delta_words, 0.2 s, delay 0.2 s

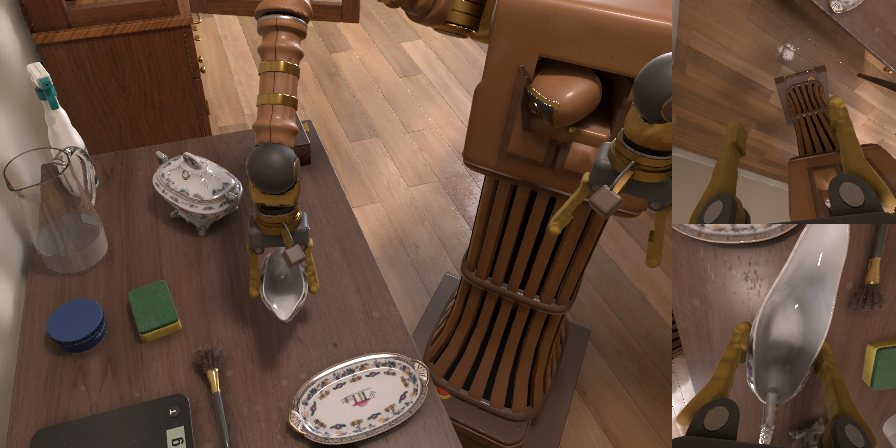R -85 694 576, 2 99 -17, -100 0 -9, 76. L 331 506 491, 0 100 0, -88 0 48, 100. Camera 1542, 0 70 72, 100 0 0

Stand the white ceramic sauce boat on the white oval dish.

R right 21 up 14 near 28 cw 13 close 8 L right 0 tipaway 0
